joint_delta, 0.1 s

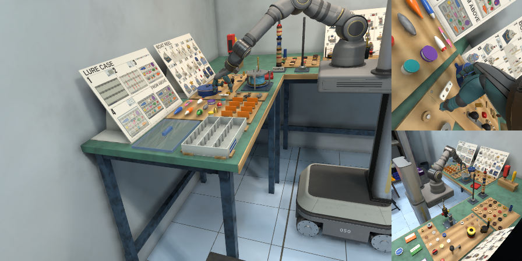R joints -16 54 25 76 -73 45 75, 581 244 842, -1 -18 -98, 100 0 -1, 48, tips 13 -2 105, 13 80 105, 5 37 62. Torso joints 530. Base. Camera 167 1428 1223, 40 -82 -42, -91 -39 -11

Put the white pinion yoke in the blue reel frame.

R497509494508484492522498t500501500i500498500m500500500 B500500500
